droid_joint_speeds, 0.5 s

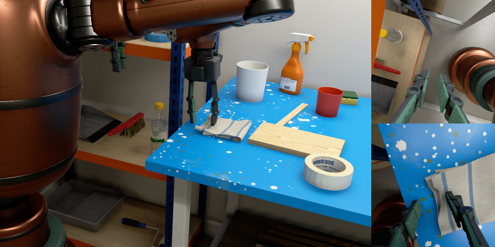R joints 75 100 -86 141 82 -71 58, 408 -403 25, 0 -9 -100, 2 -100 9, 52. L joints 123 32 -95 118 108 -62 16, 438 -97 135, 6 -4 -100, -100 -3 -5, 20. Torso joints 354. Camera -709 -777 522, 85 33 -41, 38 -92 5

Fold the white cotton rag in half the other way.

[-0.01, -0.01, -0.01, -0.01, -0.02, 0.01, 0.00, 0.62, 0.00, 0.00, 0.00, 0.00, 0.00, 0.00, 0.00, 0.85, 0.000]
